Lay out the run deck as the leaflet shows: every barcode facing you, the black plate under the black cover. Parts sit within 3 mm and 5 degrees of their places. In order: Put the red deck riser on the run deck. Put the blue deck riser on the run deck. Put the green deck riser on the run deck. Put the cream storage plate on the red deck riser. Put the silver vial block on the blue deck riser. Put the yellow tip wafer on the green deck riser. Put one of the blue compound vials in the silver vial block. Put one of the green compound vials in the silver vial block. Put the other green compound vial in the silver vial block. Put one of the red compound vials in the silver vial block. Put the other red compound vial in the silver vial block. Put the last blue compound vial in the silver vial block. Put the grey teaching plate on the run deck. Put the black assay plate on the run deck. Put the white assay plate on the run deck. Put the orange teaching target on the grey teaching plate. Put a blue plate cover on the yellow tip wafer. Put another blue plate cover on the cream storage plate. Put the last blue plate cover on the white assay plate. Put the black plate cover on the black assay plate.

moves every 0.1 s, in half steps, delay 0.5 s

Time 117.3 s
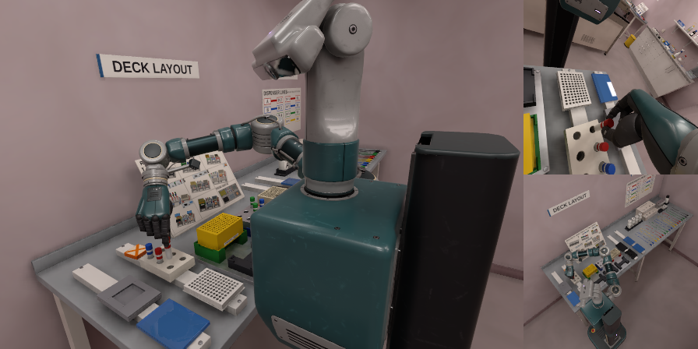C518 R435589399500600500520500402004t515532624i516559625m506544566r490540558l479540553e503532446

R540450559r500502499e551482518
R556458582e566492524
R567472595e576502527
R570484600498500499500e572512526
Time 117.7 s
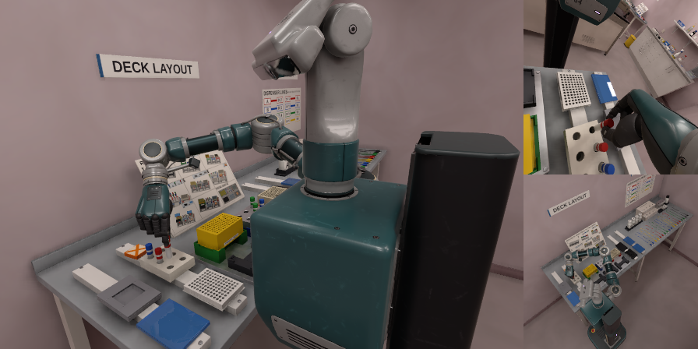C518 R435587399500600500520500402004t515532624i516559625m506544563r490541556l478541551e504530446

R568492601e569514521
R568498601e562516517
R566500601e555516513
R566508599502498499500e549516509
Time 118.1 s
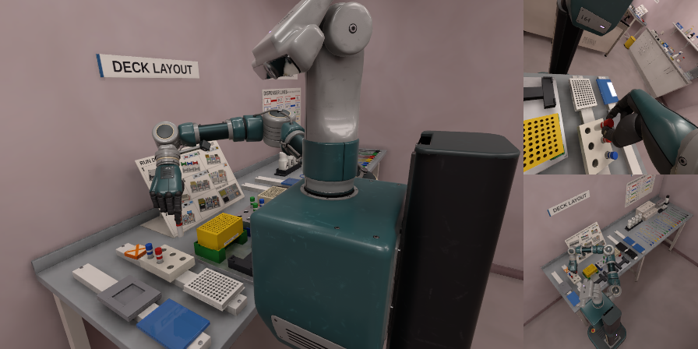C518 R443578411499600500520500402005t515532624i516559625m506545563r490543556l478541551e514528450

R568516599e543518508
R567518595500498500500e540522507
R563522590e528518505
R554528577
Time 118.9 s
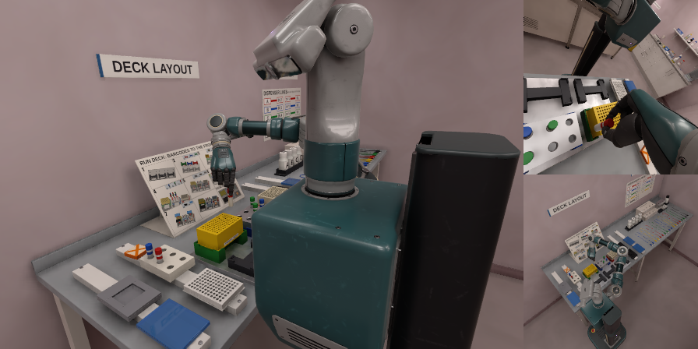C518 R472578456498600498521499402005t515532624i516559625m506545563r490543556l478541551e540535457

Rt501507498i501492498
Rt501506498i500494498m500500501r500500501
Rm500500502r500499501l500500501
R501500496i501493498r500499501
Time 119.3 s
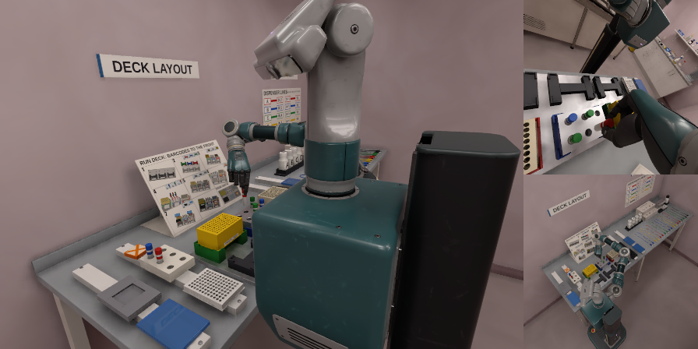C518 R482586471499600498521498402005t515532624i516559625m506545563r490543556l478541551e544539458

R501506498t501506499r500500501
R501512498499500502500
R501514498
R501516498
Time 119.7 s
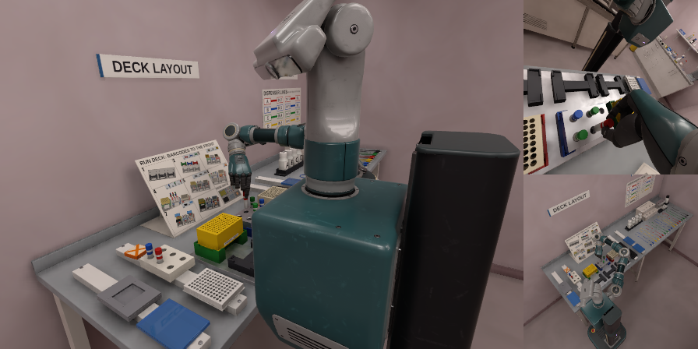C518 R482588471499600499521499402005t516532624i516560626m506545563r490543556l478541551e544539458

R501518498
R501518498
R501518498
R501516498
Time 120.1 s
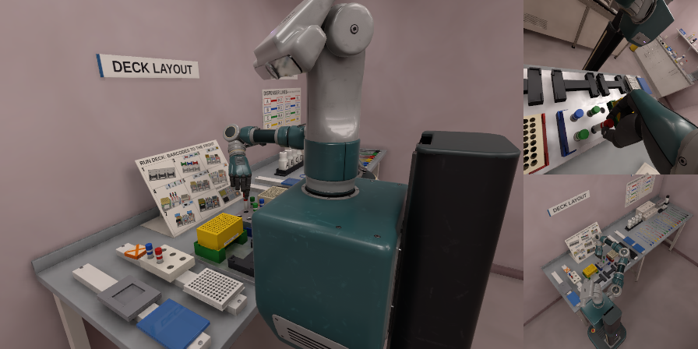C518 R482590472498600498521499402006t516531624i516560626m506545564r490543557l478541552e544540458

R501514496
R501510496
R501506498e494498500
Re494498500
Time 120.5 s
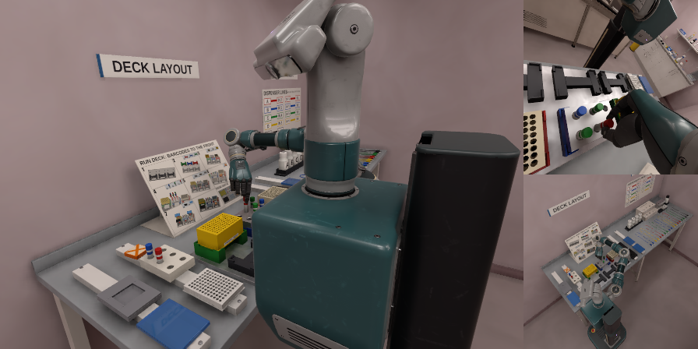C518 R482594472498600498521499402006t516531624i516560626m506545564r490543557l478541552e544541458

R499500496500500500500
R501500496
hold
Rt500508498
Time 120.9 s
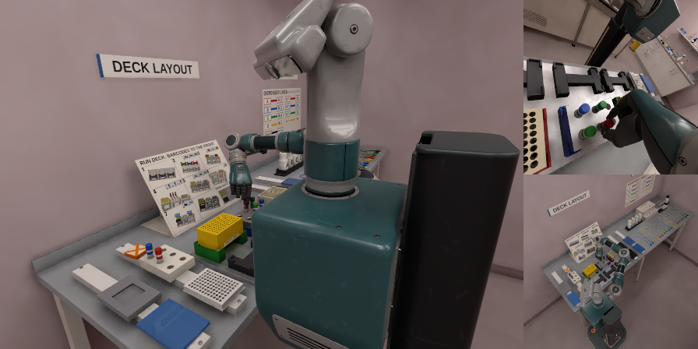C518 R482597472498600498521499402006t516531624i516560626m506545564r490543557l478541552e544543458

Rt500506498i501494498
Rt500502500i500498500
R501498498t500499500i500501500
Rt500498500i500501500
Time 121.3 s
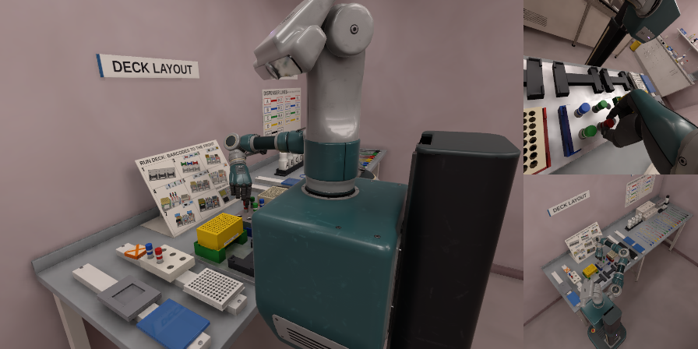C518 R481597472498600498521499402006t516531624i516560626m506545564r490543557l478541552e543542458

R501496496t500498500i500502500
R501486496t500497500i499502500
R499474496t500495500i499506500m500499501r500499501l500499501
R492468485t500491500i500510500m500498504r500498504l501499504
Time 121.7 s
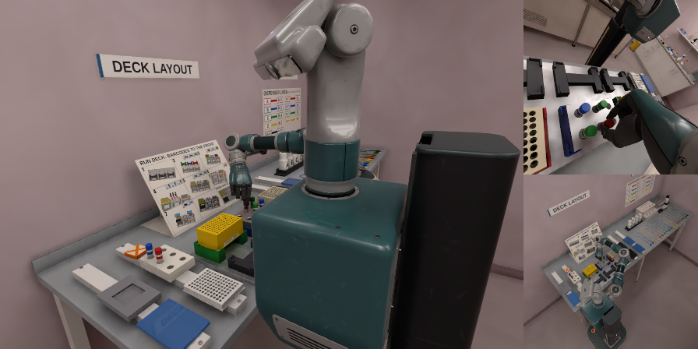C518 R482597472498600498521499402007t516531625i516561626m506545564r490543557l478541552e543542458

R479468471t500494500m500500503r500500504l500500503
R456472449m500498504r500500504l500500503e476484498
R437478427t500501500i500500499m500500506r500501503e464480496
R423482409501500498500t500499500i500501500r500500502l500500502e452484495
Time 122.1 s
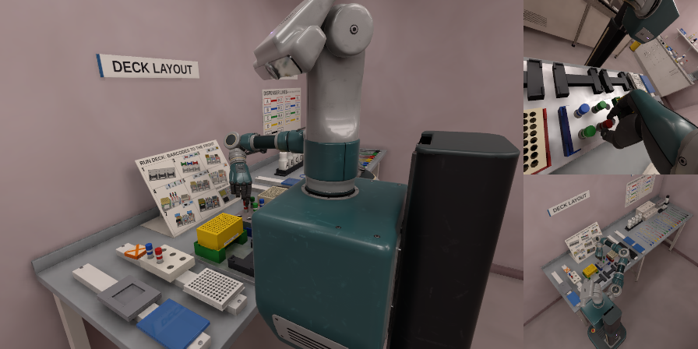C518 R482595472498600498521499402011t515528625i515563626m506545565r490543557l478541552e543542458

R416484398r500500502e444488493
R415488394m500501502e439486489
R417492392502502501500m500500501r500499501l501500501e435486486
R419494393r500499501e430488483
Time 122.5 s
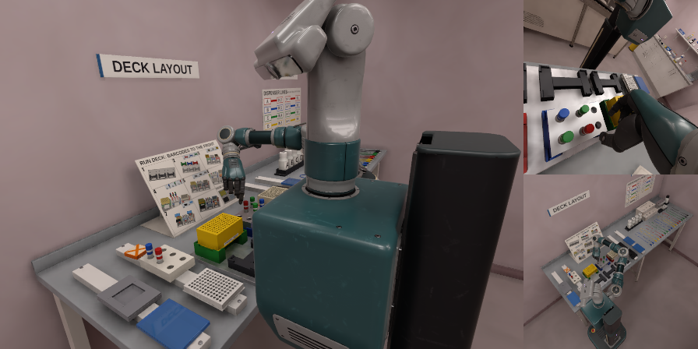C518 R475589464498600498521499402021t515521625i516572626m506543569r490542562l478541556e541539458

R419498395l500499501e425490478
R418500399r500499501l500499501e419492472
R420504406500502500500e418498467
R428506414e424504467
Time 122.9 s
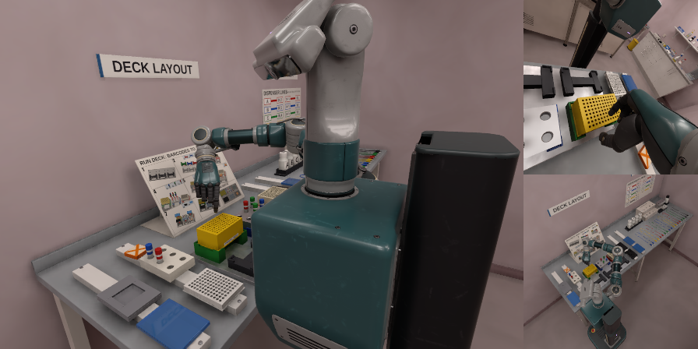C518 R457587442499600499521499402022t515521625i516573626m506544574r490542565l478541558e529536456

R438508425e434506468
R457508445e451504474
R474510466
R490506485
